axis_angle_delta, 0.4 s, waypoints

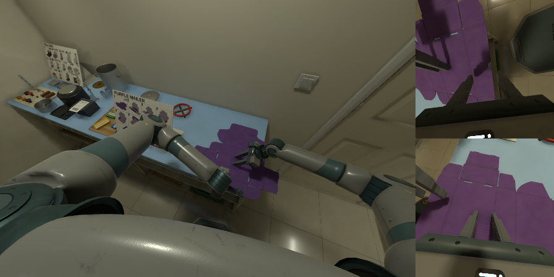R 532 -71 19, 8 55 -83, 99 -13 0, 39. L 376 -6 26, 30 -5 -95, -94 16 -31, 70. Base. Head 12 54. Camera 125 14 764, 57 12 -81, 21 -98 0

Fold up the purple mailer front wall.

right position: -0.5 0.0 -1.2; rotation: -0.84 0.53 -0.14 0.7; gripper: 3.9
left position: 1.1 0.4 -1.6; rotation: 0.06 0.08 -1.00 0.5
base: 0.0 0.0 0.0
head: -0.1 -0.1
